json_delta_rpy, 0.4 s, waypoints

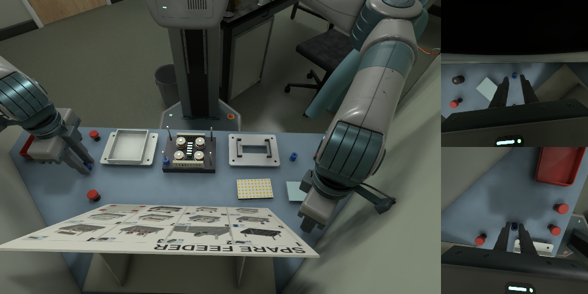R 619 -252 22, 0 0 -100, -100 -1 0, 24. L 769 341 59, 9 12 -99, 79 -61 0, 32. Base. Camera 921 121 578, -56 1 -83, -1 100 2

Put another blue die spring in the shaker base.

{"right": {"position": {"x": 0.2, "y": 1.1, "z": 11.0}, "grip": 0.00}}
